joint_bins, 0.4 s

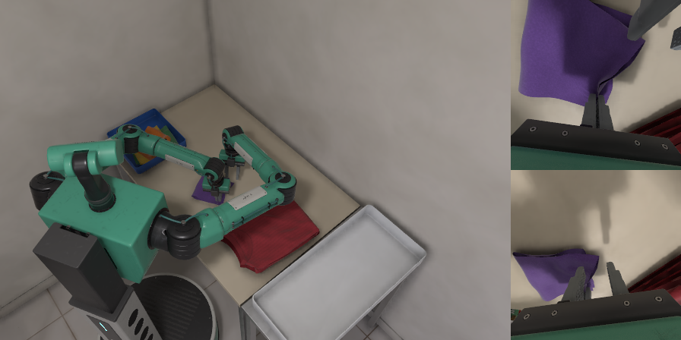R joints 78 35 -92 88 -87 94 42, 574 -194 53, -30 -6 -95, 19 -98 0, 37. L joints 74 -5 -96 86 -106 84 -76, 461 -173 22, 0 -1 -100, 21 -98 1, 2. Torso joints 643. Base. Camera -449 -680 1543, 58 21 -79, 34 -94 0

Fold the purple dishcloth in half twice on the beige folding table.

123 128 126 130 122 121 128 86 128 128 128 128 128 128 128 3 128 128 128 128
